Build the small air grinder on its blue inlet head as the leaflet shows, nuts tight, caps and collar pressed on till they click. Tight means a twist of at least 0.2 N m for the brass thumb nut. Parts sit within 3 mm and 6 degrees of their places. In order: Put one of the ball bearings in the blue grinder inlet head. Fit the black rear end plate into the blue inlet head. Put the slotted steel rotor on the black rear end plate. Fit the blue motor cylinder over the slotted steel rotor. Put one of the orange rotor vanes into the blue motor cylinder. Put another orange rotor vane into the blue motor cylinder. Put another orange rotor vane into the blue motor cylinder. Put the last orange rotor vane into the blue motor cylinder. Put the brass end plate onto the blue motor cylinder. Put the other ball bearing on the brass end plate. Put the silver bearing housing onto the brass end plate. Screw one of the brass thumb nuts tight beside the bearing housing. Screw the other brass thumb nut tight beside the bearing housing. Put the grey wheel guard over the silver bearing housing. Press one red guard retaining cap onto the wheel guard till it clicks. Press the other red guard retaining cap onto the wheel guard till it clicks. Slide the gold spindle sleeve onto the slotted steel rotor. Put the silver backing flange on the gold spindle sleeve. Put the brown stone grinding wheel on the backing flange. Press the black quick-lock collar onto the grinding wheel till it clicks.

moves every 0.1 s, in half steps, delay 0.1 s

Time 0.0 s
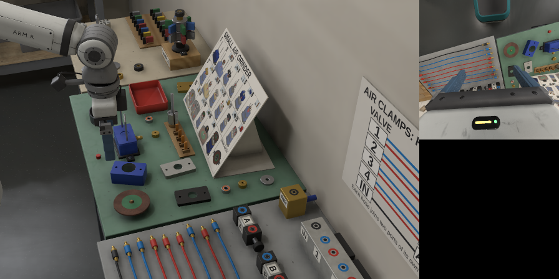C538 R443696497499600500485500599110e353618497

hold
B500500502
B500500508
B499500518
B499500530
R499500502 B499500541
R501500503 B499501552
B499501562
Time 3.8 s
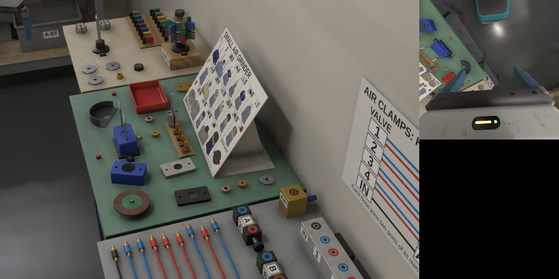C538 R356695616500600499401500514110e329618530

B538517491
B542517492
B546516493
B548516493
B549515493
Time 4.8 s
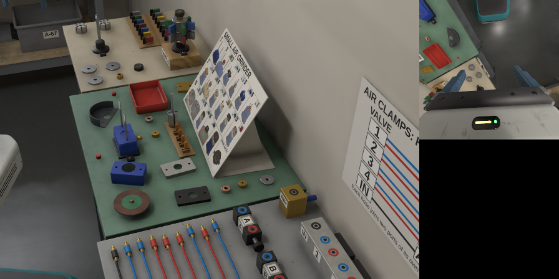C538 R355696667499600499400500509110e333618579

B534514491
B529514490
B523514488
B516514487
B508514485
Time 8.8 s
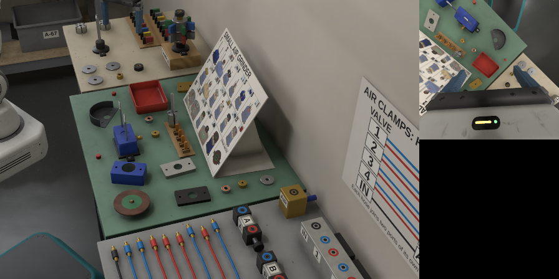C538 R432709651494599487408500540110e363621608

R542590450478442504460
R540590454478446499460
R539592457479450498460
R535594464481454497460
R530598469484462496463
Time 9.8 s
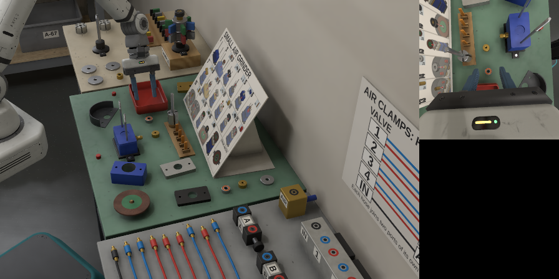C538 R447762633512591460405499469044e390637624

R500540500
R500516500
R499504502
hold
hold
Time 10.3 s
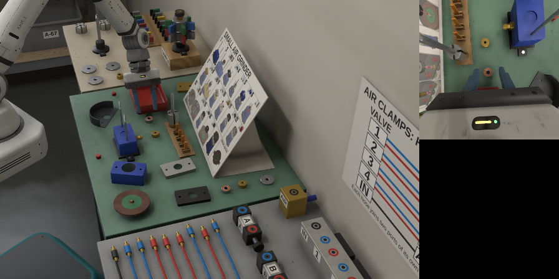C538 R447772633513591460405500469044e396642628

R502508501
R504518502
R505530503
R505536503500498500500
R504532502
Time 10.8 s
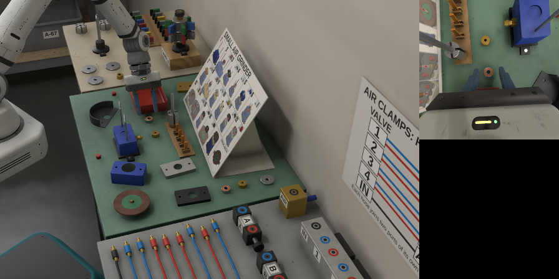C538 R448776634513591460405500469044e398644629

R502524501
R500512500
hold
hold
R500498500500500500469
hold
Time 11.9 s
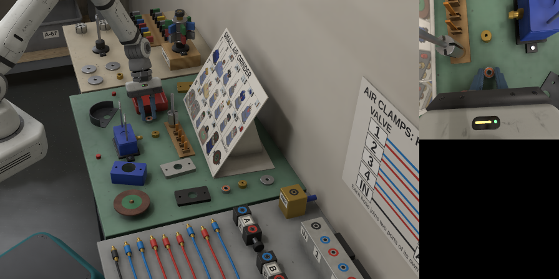C538 R449781634513591460405500468025e401648631

hold
R498490499
R499474497500502500500
R498452492500508500500
R492432485500518500500
R486418470500536500500
R480414457500552500500
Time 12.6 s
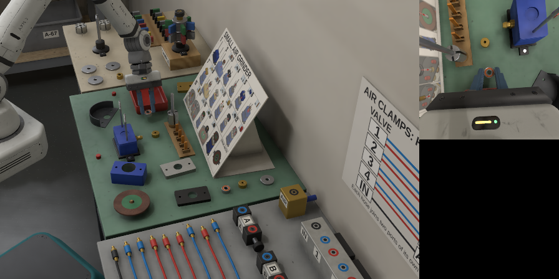C538 R448771633511591459403500474025e396642627

R477420449499560502500
R474428446499566502500
R474434447499568502500
R474438447500568500500
R475442448500568500500
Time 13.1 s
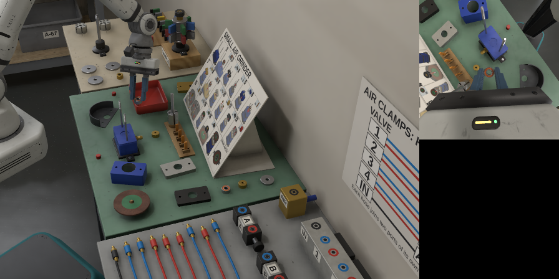C538 R442751620488591460404500529025e389632614

R475442448499568502500
R477446449499568502500
R476450451500566500500
R476458451500566500500
R477472454499562502500
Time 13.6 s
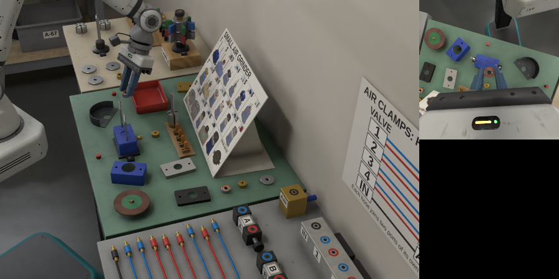C538 R435736606467591475441500580025e382627602

R486512470499540502500
R495550488500518500500
R500552500500504500500
R502534501
R500516500
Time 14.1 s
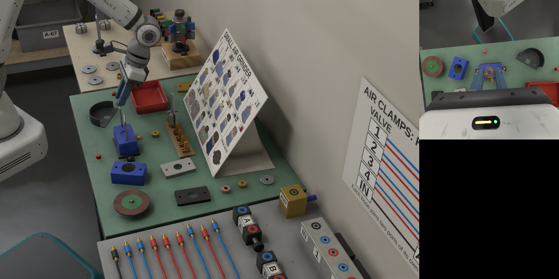C538 R432740600460591487469500595025e385627597

hold
hold
hold
R500510500
R499522502
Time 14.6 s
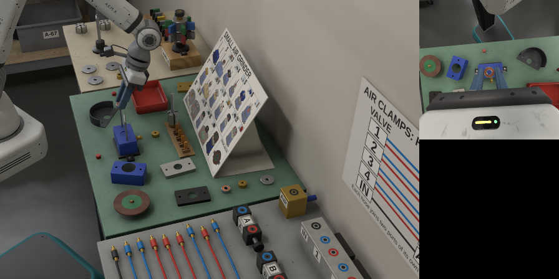C538 R432742600460591487468500595025e386628598

R501536503
R502546501
R500552500
R498554499
R500554500
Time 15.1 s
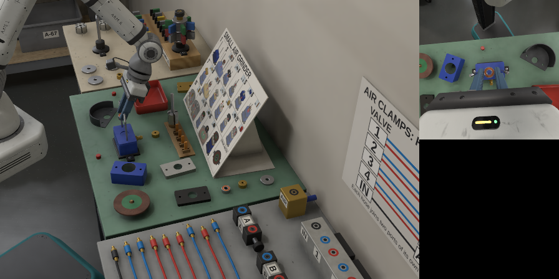C538 R432754600460591486468500595025e392631599

R500550500
R500540500
R500528500
R500514500
hold
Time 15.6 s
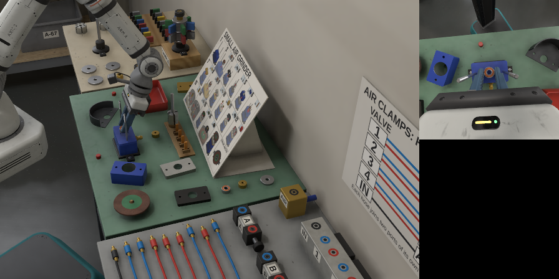C538 R432765600460591486468500595025e400637600

hold
hold
R500502500
R500506500
R500508500
R502508501
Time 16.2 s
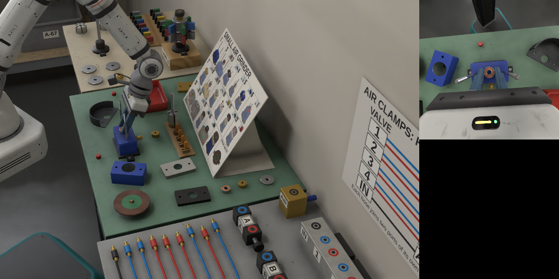C538 R432765600460591486468500595025e401637600

R500506500502502501500
R500506500
R500506500500500500500
R500504500
hold
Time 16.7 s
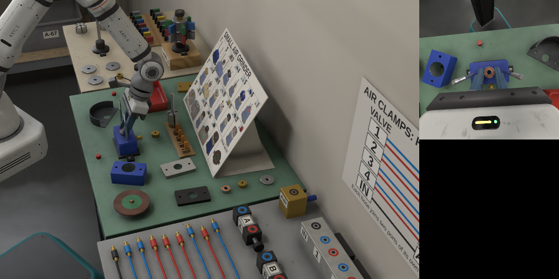C538 R432767600460591487469500595025e402638600

R498504499
hold
hold
R498500499500500500514
R498500499500500500508
hold
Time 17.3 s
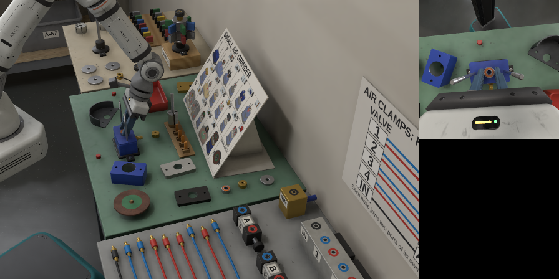C538 R432768600460591487469500595025e402639600

hold
hold
hold
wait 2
R500488500
R500470500
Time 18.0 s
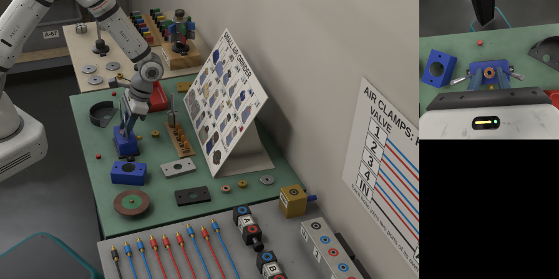C538 R432768600460591487469500595033e402639600

R500442500
R500418500
R498402499
R501396498499498502500
R513400484499488502500
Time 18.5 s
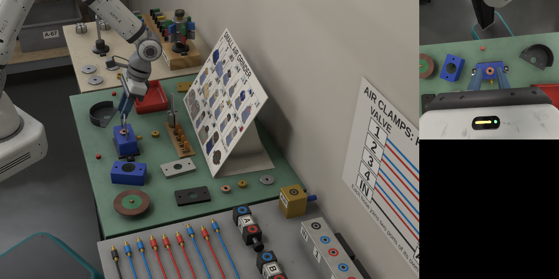C538 R432748600460591487469500595033e391631598

R529414466500476500540
R551452441499458502540
R568492423499444502540
R574526419499442502540
R572542420498442499540
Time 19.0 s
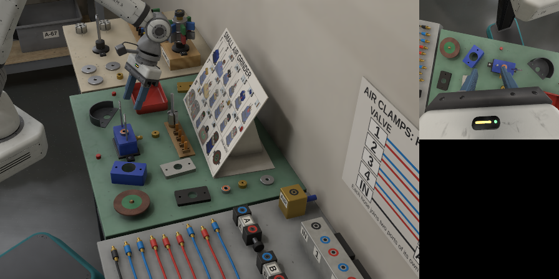C538 R444734587466591475439499579057e386628596

R570552424498442499540
R572554425498442499540
R572556425498444499500
R572556425498444499500
R571556427498442499500
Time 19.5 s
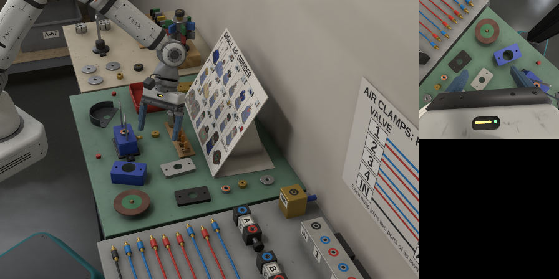C538 R463748567483591461408499538102e399636591

R571556429498442499500
R571556429499444497500
R569558430501446498500
R559562441500452500500
R546562456498462499500
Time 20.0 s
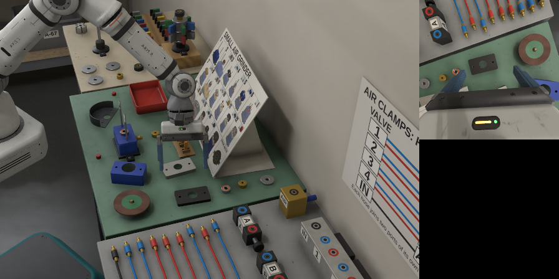C538 R482763548504591458401499488110e410646583

R526552477499480497500
R509538491
R501520498500498500500
R500508500500498500500
hold
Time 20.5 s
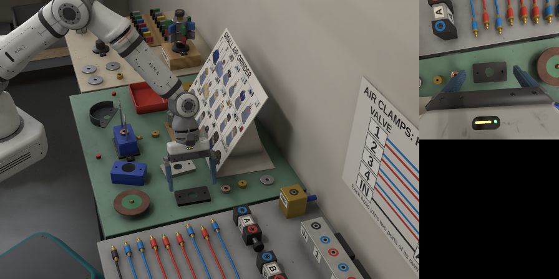C538 R487772544510591459403499475110e416653578

hold
R499508502
R499518502500502500500
R499530502
R501536503
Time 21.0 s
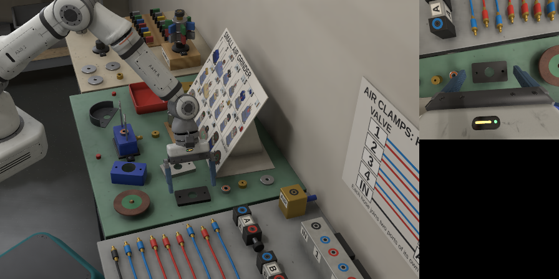C538 R487774544510591459403500476110e417654578

R499532502501502498500
R500522500
R498512499
R500504500
hold
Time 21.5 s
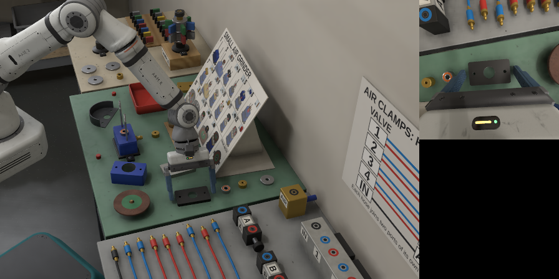C538 R487782544510591459403500477110e420658578

R500500500500500500473
hold
hold
R500498500
hold
hold
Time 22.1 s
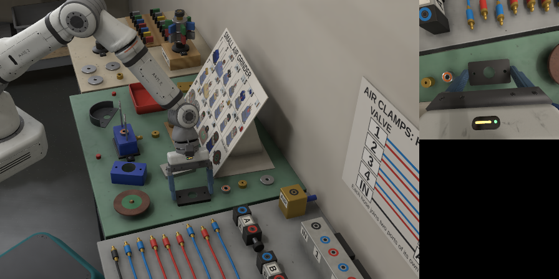C538 R487782544510591459403500477096e420658578

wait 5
R500496500
hold
hold
R500484500
R499468502
R495442504500502500500
R492418507500504500500
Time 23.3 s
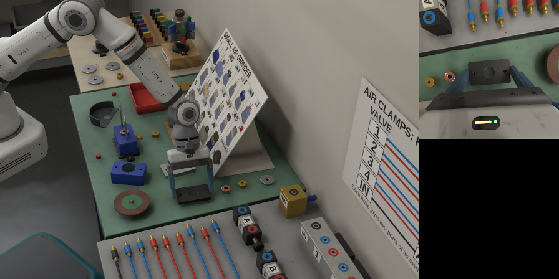C538 R487779544510591459403500477096e419656578

R484402517500512500500
R473400524500520500500
R462408538500530500500
R449418550500538500500
R439432560499546502500
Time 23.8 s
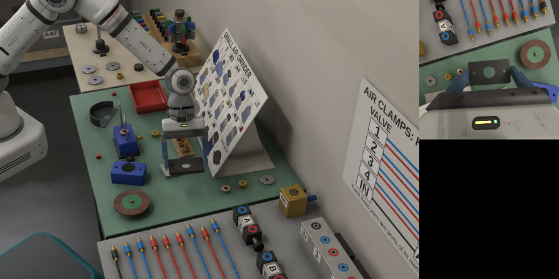C538 R481755550504591458400501491096e407643583

R432446568499554502500
R428460573500558500500
R425468578500560500500
R421472580502560501500
R423476581502560501500
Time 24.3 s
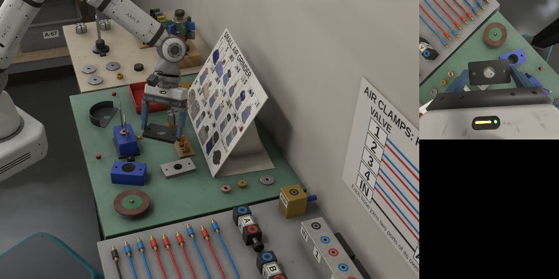C538 R463741568484591461408501539096e396634591

R423478581502562501500
R423478581502562501500
R422478583501562503500
R426484581501560503500
R440502566500550500500
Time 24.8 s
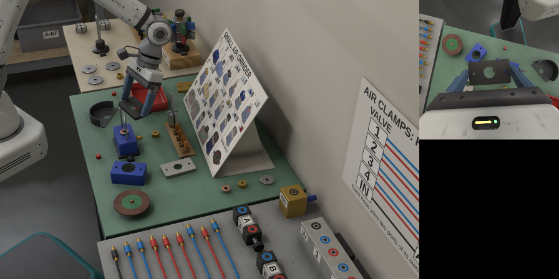C538 R442735589466591476443500582096e386628596

R457520547500536500500
R477528526501520503500
R493528510
R500518500
hold
